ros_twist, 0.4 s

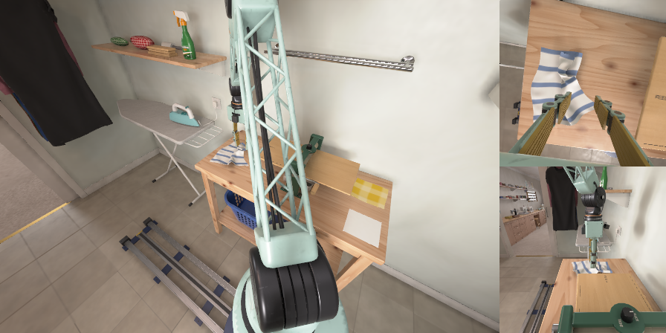R 576 -602 113, -3 -1 -100, -100 -4 3, 62. Camera 26 141 749, 42 -62 -67, -83 -56 0

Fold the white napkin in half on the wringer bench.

twist: {linear: {x: -0.029, y: 0.030, z: 0.001}, angular: {x: 0.02, y: -0.06, z: 0.07}}
gripper: {position: 0.062}
